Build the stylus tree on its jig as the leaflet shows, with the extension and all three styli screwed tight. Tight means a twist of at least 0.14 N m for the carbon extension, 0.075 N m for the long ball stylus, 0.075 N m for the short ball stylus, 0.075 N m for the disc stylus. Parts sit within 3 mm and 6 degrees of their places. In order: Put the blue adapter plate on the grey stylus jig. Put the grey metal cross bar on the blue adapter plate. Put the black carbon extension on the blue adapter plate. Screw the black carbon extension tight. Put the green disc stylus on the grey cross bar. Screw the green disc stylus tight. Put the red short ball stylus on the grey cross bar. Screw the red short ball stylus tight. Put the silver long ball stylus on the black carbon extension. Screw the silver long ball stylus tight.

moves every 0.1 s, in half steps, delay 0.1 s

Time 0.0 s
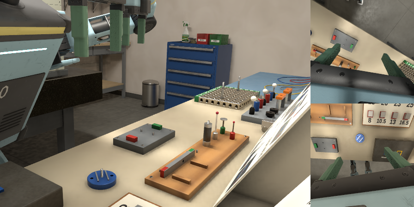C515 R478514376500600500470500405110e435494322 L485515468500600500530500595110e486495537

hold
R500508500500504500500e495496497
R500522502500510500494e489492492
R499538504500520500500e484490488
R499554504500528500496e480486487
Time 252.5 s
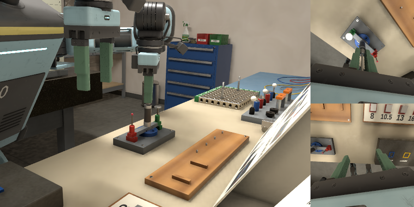C515 R475528379500600500470500405070e431493318 L497551438500600500494500400013e497514514

L500500500500508500500
L500500500500534500500
L500500500500560500500
L500500500500572500500
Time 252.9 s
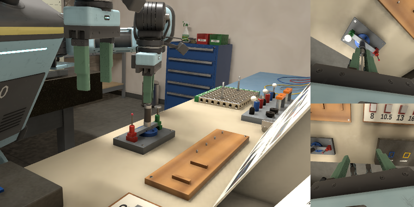C515 R475528379500600500470500405070e431493318 L497551438500600500477500403013e497514513

L500500500500574500500
L500500500500574500500
L500500500500576500500
L500500498500574500500
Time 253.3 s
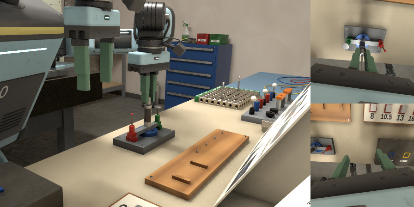C515 R475528379500600500470500405070e431493318 L497551438500600500424500435013e497516513

L500500500500554500500
L500500500500526500500
hold
hold
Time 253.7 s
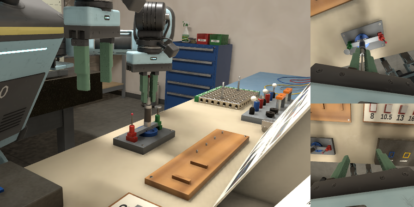C515 R475528379500600500470500405070e431493318 L497551438500600500410500456013e497517512

L500500500500500500515
L500500500500500500509
hold
hold
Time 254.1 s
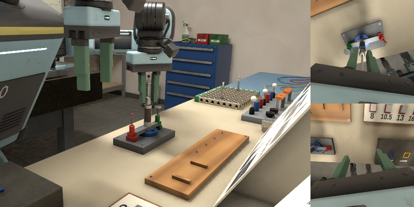C515 R475528379500600500470500405070e431493318 L497551438500600500410500456022e497517512

hold
L500500500500490500500
L500500500500454500500
L500500500500420500500
L500500500500404500500
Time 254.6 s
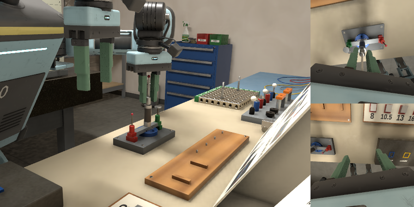C515 R475528379500600500470500405070e431493318 L497551438500600500429500430022e497517512

L500500500500400500500
L498500500500398500500
L498500500500400500500
L500500500500400500500
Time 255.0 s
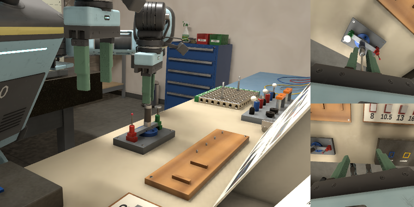C515 R475528379500600500470500405070e431493318 L497551438500600500495500400022e497517513

L502500500500400500500
L500500500500400500500
L500500500500400500500
L500500500500400500500
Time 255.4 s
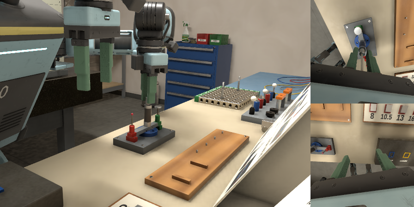C515 R475528379500600500470500405070e431493318 L497551438500600500565500424022e497517513

L500500500500400500500
L500500500500400500500
L500500500500400500500
L500500500500400500500
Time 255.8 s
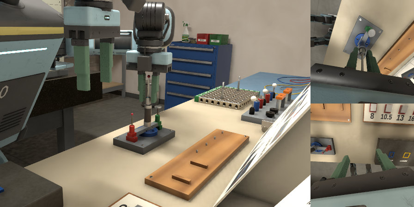C515 R475528379500600500470500405070e431493318 L497551438500600500599500488022e497517513

L500500502500402500500
L500500500500416500500
L500500500500452502500
hold
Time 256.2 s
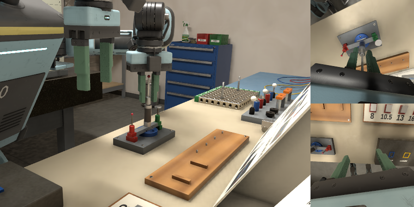C515 R475528379500600500470500405070e431493318 L497551438500600500590500544022e497517513

hold
hold
hold
L500500500500500498496
hold
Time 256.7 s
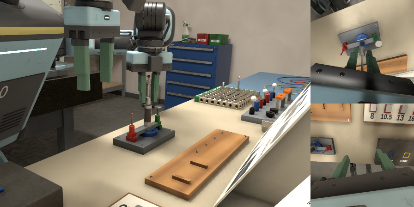C515 R475528379500600500470500405070e431493318 L497551439500600500590500544018e497517513

L500500500500500500496
hold
L500500500500500500496
hold
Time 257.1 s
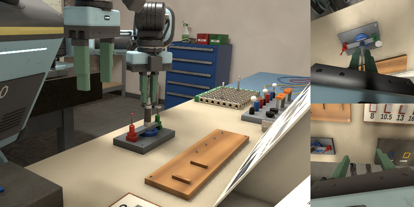C515 R475528379500600500470500405070e431493318 L497551439500600500590500544013e497517513

hold
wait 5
L500500500500512500500
L500500500500544500500
L500500500500570500500
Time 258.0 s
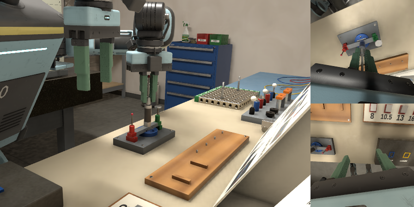C515 R475528379500600500470500405070e431493318 L497551439500600500595500531013e497517513

L500500500500578500500
L500500500500578500500
L500500500500580500500
L500500500500580500500
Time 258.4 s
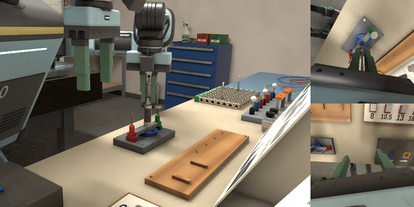C515 R475528379500600500470500405070e431493318 L497551439500600500596500472013e497519512

L500500500500578500500
L500500500500580500500
L500500500500580500500
L500500500500580500500
